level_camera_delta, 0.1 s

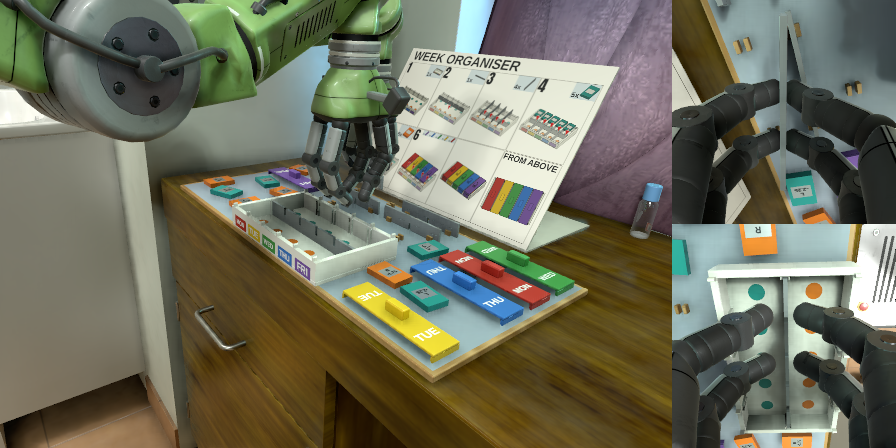R 22 195 577, 0 100 0, -80 0 -60, 12, tips 18 -14 147, 18 14 147, -18 14 147, -18 -14 146. L 64 236 813, 1 100 0, -94 1 -34, 0, tips 18 6 146, 18 -8 146, -18 -7 146, -18 7 146. Base. Camera 309, 2 39 92, 100 -4 0

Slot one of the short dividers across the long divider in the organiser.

R500500500500500500501t500500500i500500500m500500500r500500500 L454489457500553500500t500476486i500533478m500532479r500469480 B500500500
